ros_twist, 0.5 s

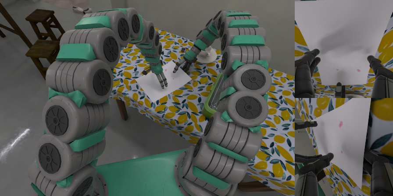R 631 -323 37, -23 60 -77, 28 -71 -64, 50, tips 0 -34 146, 12 33 146, -12 33 146. L 596 -188 41, 6 -22 -97, 95 30 -1, 120, tips 0 69 146, 12 -68 147, -12 -68 147. Camera 19 -13 731, 54 -10 -84, -18 -98 0

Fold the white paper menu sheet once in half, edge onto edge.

right_twist: {linear: {x: 0.000, y: 0.000, z: 0.000}, angular: {x: 0.00, y: 0.00, z: 0.00}}
right_gripper: {position: 0.050}
right_thumb: {thumb_x: 0.000, thumb_y: 0.000, thumb_z: 0.000}
right_index: {index_x: 0.000, index_y: 0.000, index_z: 0.000}
right_middle: {middle_x: 0.000, middle_y: 0.000, middle_z: 0.000}
left_twist: {linear: {x: -0.048, y: 0.108, z: 0.008}, angular: {x: -0.60, y: -0.15, z: 0.17}}
left_gripper: {position: 0.120}
left_thumb: {thumb_x: 0.000, thumb_y: 0.000, thumb_z: 0.000}
left_index: {index_x: 0.000, index_y: 0.000, index_z: 0.000}
left_middle: {middle_x: 0.000, middle_y: 0.000, middle_z: 0.000}
